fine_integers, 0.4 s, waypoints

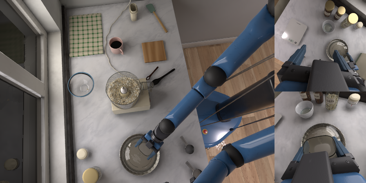R 670 231 118, 57 43 -70, 61 -80 0, 81. L 620 434 334, 39 16 -91, 37 -93 0, 94. Camera 700 232 1264, -4 -28 -96, -99 14 0
66989,23127,11750,-25470,-8595,-10695,8105,61951,43402,33401,-29367,-5715,-6472,9400

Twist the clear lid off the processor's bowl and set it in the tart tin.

66989,23080,11251,-25461,-8581,-10721,7117,61828,43436,32831,-29367,-5715,-6478,9400
